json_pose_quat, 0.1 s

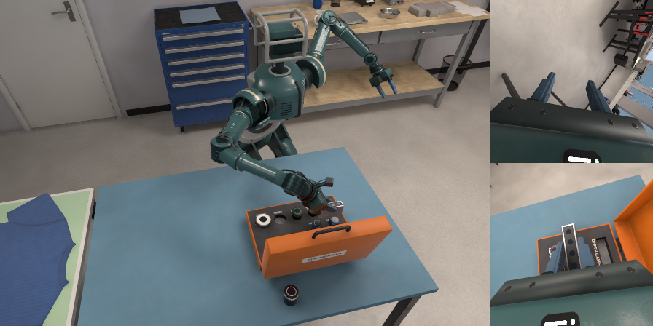R 572 -347 946, 39 59 -70, 83 -55 0, 25. L 358 524 916, 70 0 -71, 71 0 70, 60. Base. Camera 893 -1068 1857, -52 50 -69, 71 70 -3
{"right": {"position": [0.572, -0.347, 0.946], "rotation": [0.183, -0.813, -0.436, -0.339], "gripper": 0.025}, "left": {"position": [0.358, 0.524, 0.916], "rotation": [0.270, 0.656, 0.652, 0.268], "gripper": 0.060}, "base": [0.000, 0.000, 0.000]}

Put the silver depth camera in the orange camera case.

{"right": {"position": [0.571, -0.348, 0.947], "rotation": [0.183, -0.813, -0.436, -0.340], "gripper": 0.018}, "left": {"position": [0.357, 0.523, 0.918], "rotation": [0.271, 0.656, 0.651, 0.270]}, "base": [0.013, 0.007, 0.000]}
